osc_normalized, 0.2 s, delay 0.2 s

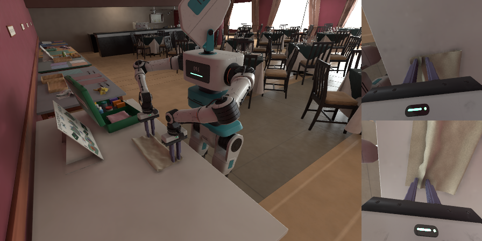R 375 -196 815, 0 0 -100, 100 -2 0, 26. L 382 110 816, 0 -1 -100, 100 -1 0, 26. Base. Camera 820 818 1500, -49 -73 -48, -82 58 -3

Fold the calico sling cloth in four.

[-0.020, -0.001, 0.000, 0.003, -0.004, -0.001, 0.41, -0.016, -0.001, -0.002, -0.005, -0.006, 0.000, 0.40, 0.000, 0.000, 0.000]
